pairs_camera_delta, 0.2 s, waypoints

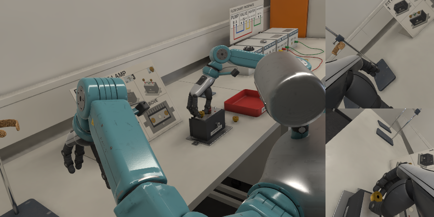R 145 14 1202, 11 92 39, -88 27 -39, 20, tips 15 30 124, 24 64 125, 6 65 125. L -148 137 674, 10 92 39, 75 18 -64, 96, tips 15 12 123, 21 -106 124, 4 -106 125. Base. Camera 603, -10 -92 -39

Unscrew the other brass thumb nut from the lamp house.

R: position x=+0 y=+0 z=+0 rotation rx=+2.7 ry=+24.6 rz=+10.9 grip=+4 thumb thumb_x=+1 thumb_y=-2 thumb_z=+0 index index_x=-1 index_y=+3 index_z=+0 middle middle_x=+0 middle_y=+2 middle_z=+0 | L: position x=+0 y=+1 z=+1 | base forward=+0 left=+0 turn_left=+0.0
